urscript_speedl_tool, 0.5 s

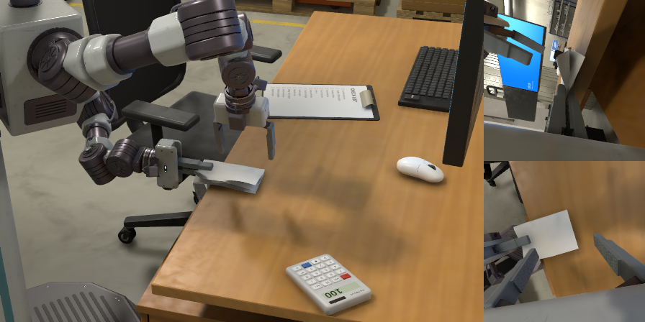R 9 818 1485, 9 97 21, 96 -3 -29, 104. L -64 900 1537, 97 0 -24, 0 100 0, 2. Camera 913, 0 50 87, 100 0 0

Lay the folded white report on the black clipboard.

speedl(in_tool([-0.164, 0.078, -0.069, -0.12, -0.06, 0.14]), a=5) # right
rq_move(0) # right
speedl(in_tool([-0.146, -0.123, 0.027, -0.20, -0.26, -0.07]), a=5) # left
rq_move(254) # left
